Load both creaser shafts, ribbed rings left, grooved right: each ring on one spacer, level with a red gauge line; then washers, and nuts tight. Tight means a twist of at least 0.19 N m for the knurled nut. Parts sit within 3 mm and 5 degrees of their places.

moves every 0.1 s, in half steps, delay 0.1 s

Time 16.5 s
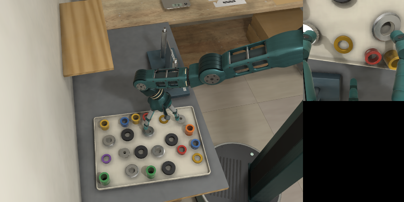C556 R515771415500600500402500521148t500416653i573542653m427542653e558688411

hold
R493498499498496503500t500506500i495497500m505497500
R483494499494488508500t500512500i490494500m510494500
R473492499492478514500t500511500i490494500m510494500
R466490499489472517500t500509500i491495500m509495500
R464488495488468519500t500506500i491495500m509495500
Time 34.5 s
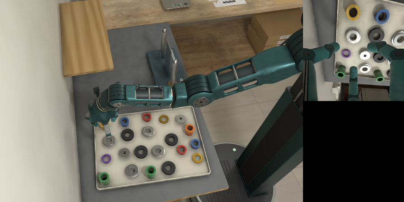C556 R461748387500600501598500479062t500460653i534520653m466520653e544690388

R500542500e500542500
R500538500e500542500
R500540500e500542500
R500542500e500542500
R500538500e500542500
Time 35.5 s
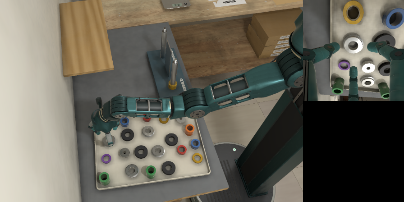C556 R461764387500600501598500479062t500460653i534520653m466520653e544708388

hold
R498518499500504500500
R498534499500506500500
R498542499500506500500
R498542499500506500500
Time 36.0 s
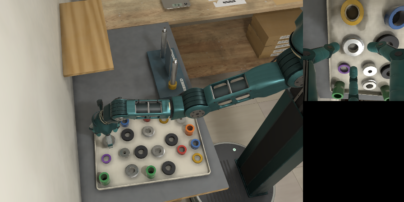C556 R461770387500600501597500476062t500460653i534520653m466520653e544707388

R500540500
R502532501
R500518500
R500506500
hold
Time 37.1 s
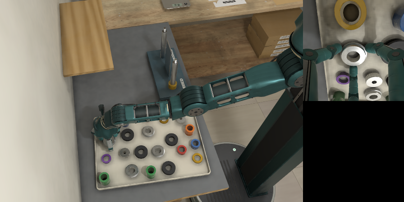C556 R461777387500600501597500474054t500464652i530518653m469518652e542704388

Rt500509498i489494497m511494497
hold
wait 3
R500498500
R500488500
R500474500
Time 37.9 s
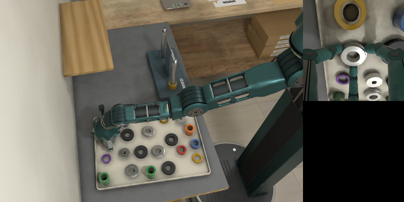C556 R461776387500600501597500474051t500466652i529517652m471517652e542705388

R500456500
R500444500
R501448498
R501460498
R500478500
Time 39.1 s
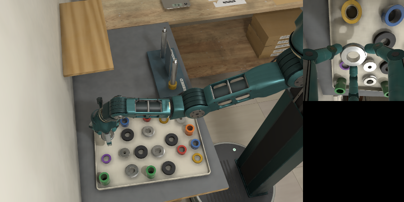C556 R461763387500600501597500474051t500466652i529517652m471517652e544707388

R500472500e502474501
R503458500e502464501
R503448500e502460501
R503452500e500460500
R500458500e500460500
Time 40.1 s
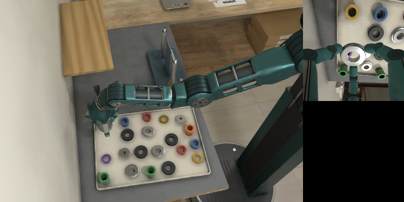C556 R461742387500600501597500474051t500466652i529517652m471517652e544688388

R500462500i491494497m509493497e502464501
R500464500i491494497m509493497e502464501
R500464500i491494497m509493497e502464501
R503468500i491494497m509493497e502464501
R503480500i491493497m509493497e502470501
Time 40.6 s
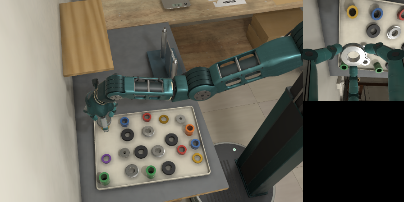C556 R461733387500600501597500474051t500466652i529517652m471517652e544678388

Ri491493497m509493497
R500500500i491493497m509493497
Ri491493497m509493497
Ri491493497m509493497
R500496500i491493497m509493497
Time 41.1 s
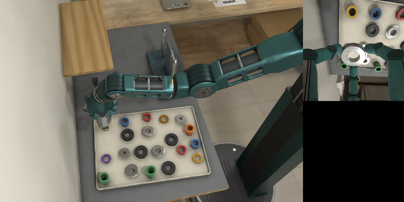C556 R461732387500600501597500474051t500466652i529517652m471517652e544676388

R506492512500502500500i491493497m509493497
R514486534500508500500i491493497m509493497
R528480559500514500500i491493497m509493497
R541476577502518501500i491493497m509493497
R552474586503520500500i491493497m509493497
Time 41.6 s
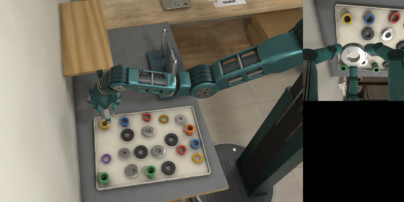C556 R465729396500600501595501467051t500466652i529517652m471517652e546680391

R561474588501520498500i491493497m508493497
R565476583501520498500i491493497m508493497
R568480578501522498500i491493497m508493497
R572480576501522498500i491493497m508493497
R576482574500522497500i491493497m508492497
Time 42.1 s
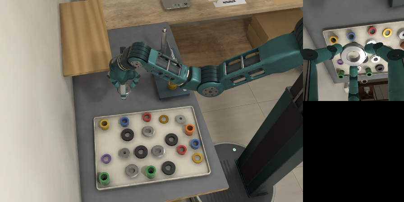C556 R484723420499600502586502448051t500466652i529517652m471517652e558694402

R581484572498524499500i491493497m508492497
R583486569498524499500i491493497m508492497
R584488568500524497500i491493497m508492497
R585490566500526497500i491493497m508492497
R587492565500528500500i491493497m508492497
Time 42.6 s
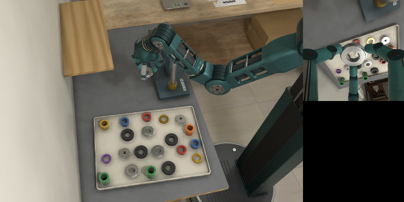C556 R506719438500600501572501430051t500466652i529517652m471517652e568702410

R585496563500528500500i491493497m508492497
R585498563498528499500i491493497m508492497
R585500563500530497500i491493496m508492497
R577508557501528498500i491493496m508492497
R558522542501522498500i491493497m508492497
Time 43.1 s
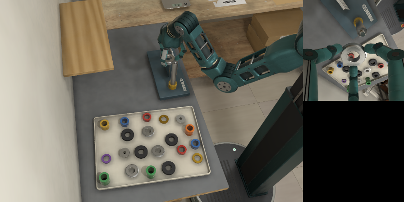C556 R528719455499600500551501414051t500466652i529517652m471517652e579707416

R536534525500514500500i492493497m508492497
R515542509i492493497m508492497
R502534501i492493497m508492497
R498516499i492493497m508492497
Ri492493497m508492497
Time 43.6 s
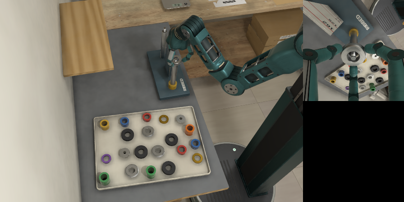C556 R533728458500600500546500411051t500466652i529517652m471517652e585711415

Ri492493497m508492497
Ri492493497m508492497
R498498499i492493497m508492497
R498500496i492493497m508492497
R498506496i492493497m508492497
R501512498i492493497m508492497
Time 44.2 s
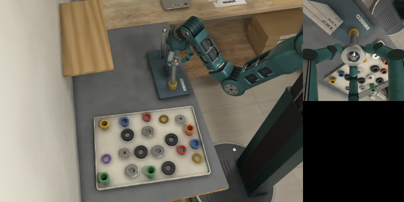C556 R532728458499600500546501411051t500466652i529517652m471517652e586711414

R503518500i492493497m508492497
R503528500t500508497i492493497m508492497
R503526500i492493497m508492497
Ri492493497m508492497
R501502498i492493497m508492497
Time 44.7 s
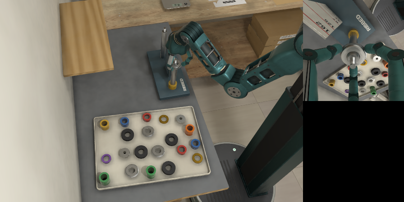C556 R533734458499600500546501411051t500466652i529517652m471517652e588712413

Ri492493497m508492497
Ri492493497m508492497
Ri492493497m508492497
Ri504502500
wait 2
Rt500508498i503502500
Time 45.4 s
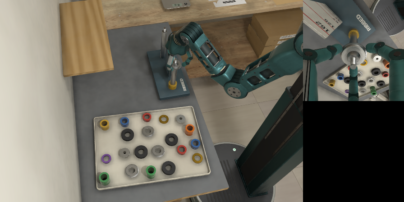C556 R533734458499600500546501411052t500466651i532519652m471517652e588712413

Ri504502500
hold
hold
hold
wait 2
R504506501501506506500
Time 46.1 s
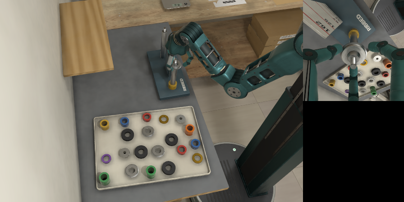C556 R533734458499600500546501411055t500466652i536521652m471516652e588712413

R504514501500510513500
R506520499501514521500
R507522498503518525500
R507524498505520526500
R507526498506520528500
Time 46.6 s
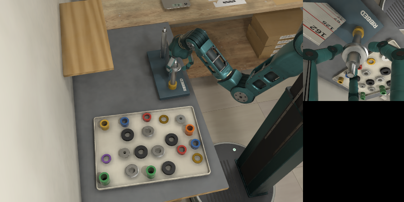C556 R532738458484599503534509407054t500468652i536521652m472516652e595715409

R507528498506520528500
R507528498506520528500
R507526498509520527500
R507528498509520527500
R506538499510516526500
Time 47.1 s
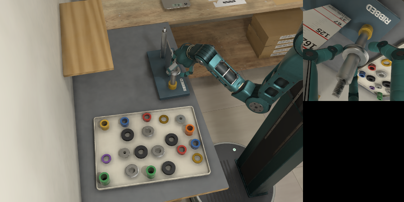C556 R532746458459590516511522403054t500468652i536521652m472516652e611720399

R504552498510512526500
R505568496507506518500
R505578496504502508500
R506566499
R505544496
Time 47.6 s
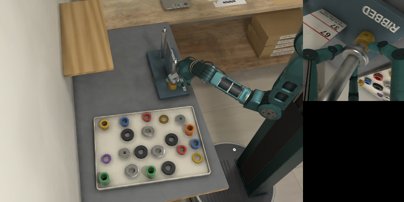C556 R532763458449583523503528404053t500468651i536521652m472516652e619720394

R505522496
hold
hold
hold
R506498499t500503499m504498499
R507494498t500499500m500500501
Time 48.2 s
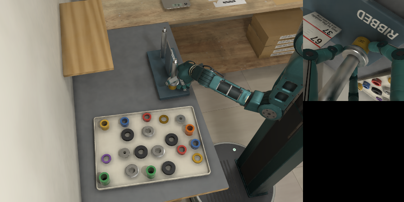C556 R532765458449583523503528404053t500468652i536521652m473516652e619720394

R515480494i501501500m499500500
R530466488t500499500i502501500m499501499
R554466473498498499500t500495500i504502500m496502499
R567476459499494494500t500489500i508505500m489506500
R546484447500486487500t500488501i508505501m488507501
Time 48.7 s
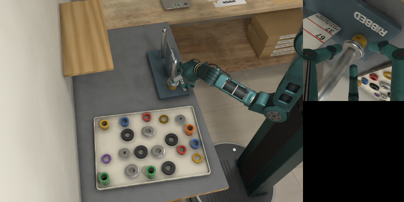C556 R540759454450584522504527404061t500463652i538522652m470518652e628719388

R514490440497478480500i505503501
R487494439497472478500t500496500i501500500
R472496441497470475500t500498500i498499500
R471498440497470475500i497498500
R472498438498468476500
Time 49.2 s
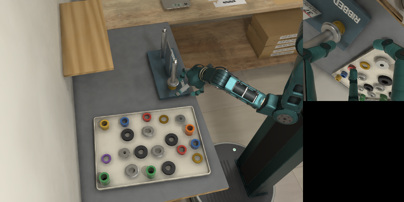C556 R542757437463592511530523407080t500453652i543525653m459524652e628719391

R476496436499466479500
R480496434497466480500
R484498432499466482500
R486500433501464483500
R490502434501464483500
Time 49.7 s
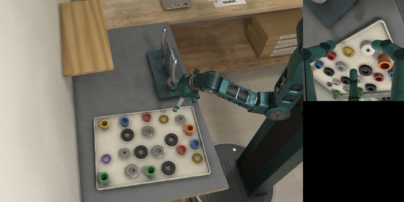C556 R537757420480598502561515422079t500452653i542524653m459524652e621720394

R492502435499464484500
R496502434501464486500
R496504434501462488500
R499506433501462488500
R501508433500462490500
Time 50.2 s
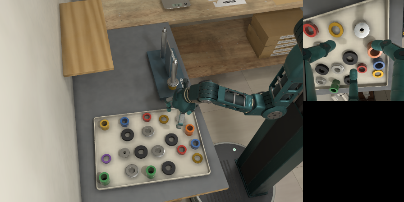C556 R535758402493600500585506447079t500452653i542524653m459524652e617720394

R504512432501462493500
R505516431502462494500
R508520431501462496500
R511522433500462497500
R513520444500468497500
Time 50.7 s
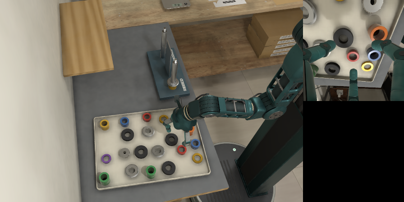C556 R537762383499600501598501480079t500452653i542524653m459524652e617720394

R510518457498476499500
R506510479
hold
R500500500
R500500500
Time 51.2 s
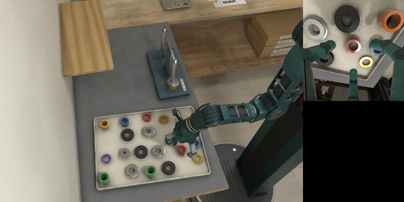C556 R539765376500600500600500495079t500452653i542524653m459524652e618720394

R500502500t500503500i497499500m502499500
R501516498t500508500i493496500m507496500
R501532498t500512500i489494500m510494500
R501540498t500512500i489494500m510494500
R500542500t500503499i496497499m504498499
R500540500t500507498i491495497m509495497
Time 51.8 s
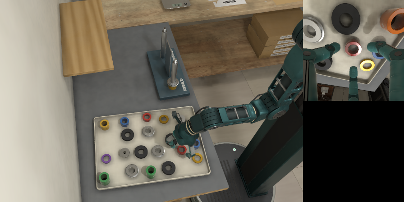C556 R539772376500600500600500494055t500465653i531518653m469518653e619720395

R498532499t500501500i499500500m501500500
R500518500t500504500i496498500m503498500
Rt500499501i501501501m499501501
Rt500502500i497498500m503498500
R500498500500498500500t500499501i501501501m499500501
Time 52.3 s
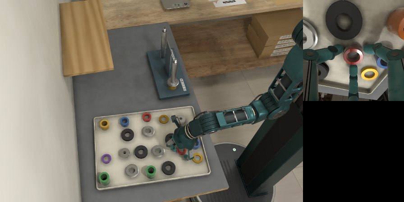C556 R539777376500600500600500494047t500468652i527516652m472516652e619720395

hold
Rt500499500i502501500
Rt500503500i497498500m502499500
Rt500509500i492495500m507496500
Rt500507500i495497500m505497500
Rt500504498i494497498m506496498
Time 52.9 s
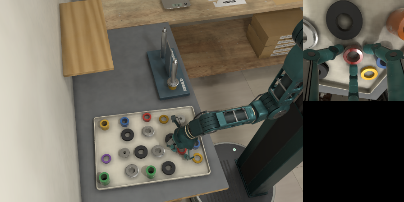C556 R539777376500600500600500495038t500473653i524514653m476514653e619720395

Rt500506497i491495496m509495496
Rt500508497i489494495m511493495
hold
R500490500
R500476500
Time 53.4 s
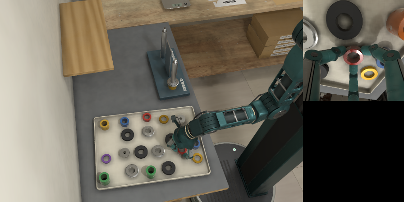C556 R539777376500600500600500495034t500475652i522513652m478513652e619720395

R500458500
R500448500
R500450500
R500460500
R500478500
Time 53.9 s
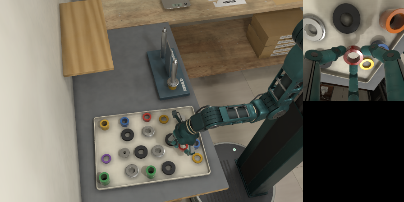C556 R539767376500600500600500495034t500475652i522513652m478513652e619720394

hold
hold
hold
R494492521500510500500
R489484544500520500500
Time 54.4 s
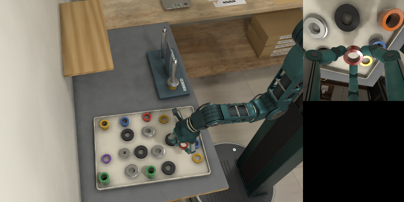C556 R539763377500600500600500493034t500475652i522513652m478513652e618720394

R485476565500528500500
R483470578503534500500
R482464585503538500500
R485462587502538501500
R490462588502536501500
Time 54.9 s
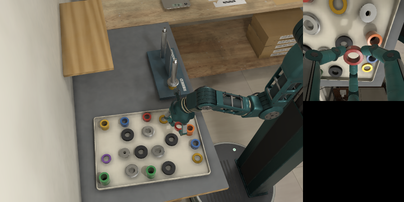C556 R534755398500600500593500462034t500475652i522513652m478513652e613720394

R491458589501536498500
R493454591501538498500
R493452594503538500500
R493448594503536500500
R495444592503534500500
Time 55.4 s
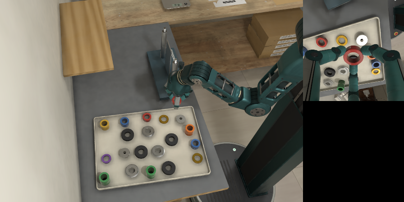C556 R533743422500600501574501433034t500475652i522513652m478513652e601718398

R494440589501532498500
R494436586500530500500i491494496m509494496
R495430585500528500500i491493496m509494496
R498430582501526498500i491493496m509494496
R500436578501526498500i491493496m509494496
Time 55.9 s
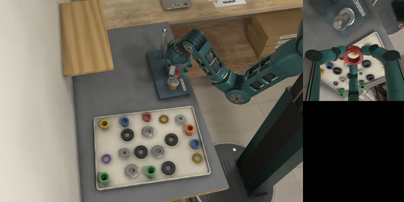C556 R531725446500600501553500415034t500475652i522512652m478513652e585712410

R503450571500524500500i491493496m509494496
R507486553500516500500i492493496m509494496
R506522535502510501500i492493496m509494496
R505542514502506501500i492493496m509494496
R503544500i492493496m509494496
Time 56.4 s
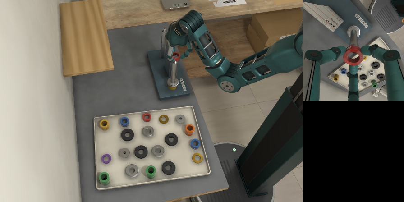C556 R533724458500600500541500409034t500475652i522512652m478513652e583709416

R500528497i492493496m509494496
Ri492493496m509493496
R500500500i492493496m509493496
Ri492493496m509493496
Rt500509496i490492495m511492495
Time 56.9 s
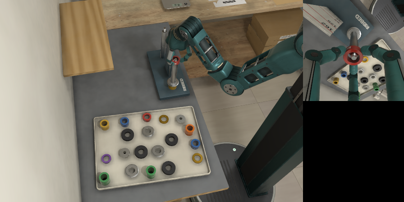C556 R533727458500600501541501409034t500475652i522512652m478513652e584710415

R503502500t500511495i488491494m513491494
R503506500t500511496i488491494m513491494
R503510500i488491494m513491494
R501514498i488491494m513491494
R503524500i488491494m513491494
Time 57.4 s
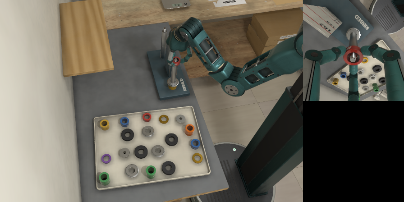C556 R533729458500600501541501409033t500475652i521512652m478513651e586711414

R506532499i488491494m513491494
R506522499i488491494m513491494
R506510499i489491495m513491494
Ri489491495m513491494
Ri489491495m513491494
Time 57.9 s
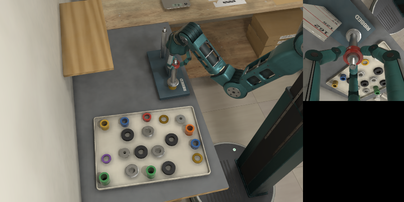C556 R533734458499600501541501409033t500475652i521512652m478513652e588712413

Ri504502500
Ri506504502
Ri507504502
Ri508504502
hold
Ri505503500
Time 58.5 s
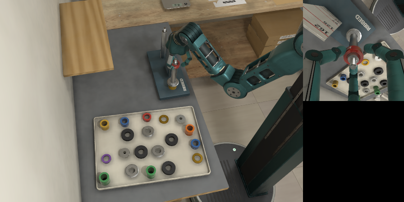C556 R533734458499600501541501409040t500475652i530517654m478513651e588712413

Ri505503500
Ri505503500
hold
hold
hold
Ri506504500
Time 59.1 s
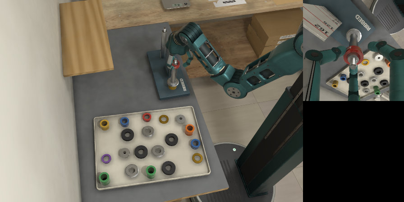C556 R533734458499600501541501409044t500475652i536521654m478513651e588712413

hold
Ri506504500
Ri506503499
Ri506503499
Ri506503499
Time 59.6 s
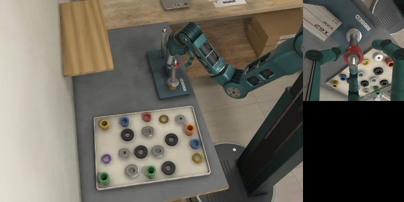C556 R533734458499600501541501409050t500475652i544525653m478513651e588712413

hold
hold
hold
R506508499499502507500i502501500
R504516501501502516500
R506524499502504524500
